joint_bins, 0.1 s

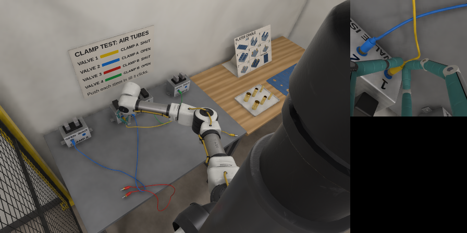R joints 73 36 -80 79 70 -73 -67, 737 -218 916, 23 8 -97, -35 94 0, 4, tips 0 -17 199, 1 0 199, -6 -1 200. Torso joints 430. Base. Camera -12 76 1955, 47 -42 -78, -59 -81 8

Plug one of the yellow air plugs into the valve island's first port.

128 127 128 126 128 128 127 21 128 126 129 130 129 130 126 129 130 128 128 128 128
